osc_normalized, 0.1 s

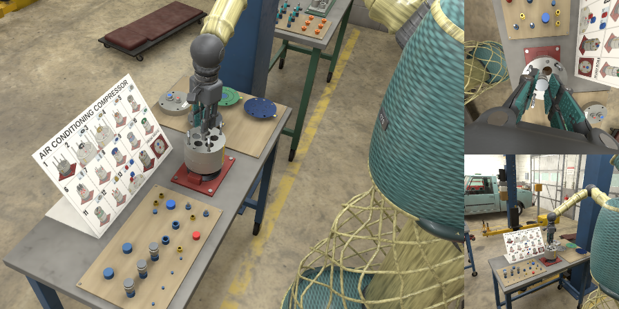R 631 -166 226, 1 1 -100, 74 -67 0, 22. Camera 567 762 991, -2 -72 -69, -100 -4 7

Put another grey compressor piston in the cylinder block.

[-0.051, -0.058, -0.010, 0.000, 0.000, 0.000, 1.00]
